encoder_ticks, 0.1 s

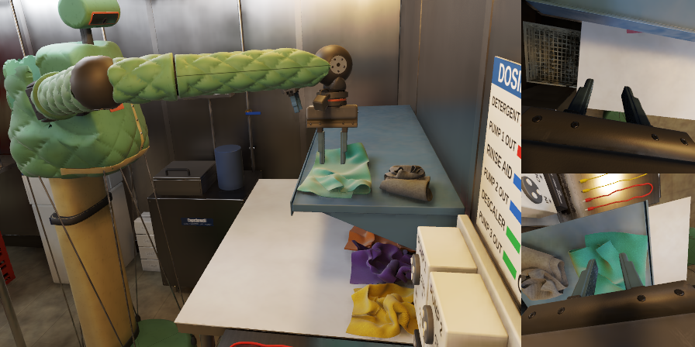R joints 103 40 -103 68 -87 92 -68, 977 -403 1331, 1 -14 -99, -100 -7 0, 36. L joints 81 71 -76 116 79 -86 45, 724 417 1275, 24 0 -97, 0 -100 0, 46. Torso joints 908. Base. Camera 1104 -1336 1646, -29 89 -34, 96 28 -8
3219,2505,871,2818,1063,3093,1277,36,2966,2851,1183,3368,2948,1072,2557,46,908,0,0,2048

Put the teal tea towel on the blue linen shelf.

3210,2503,872,2808,1061,3084,1269,37,2966,2851,1183,3368,2948,1072,2557,56,908,0,0,2048
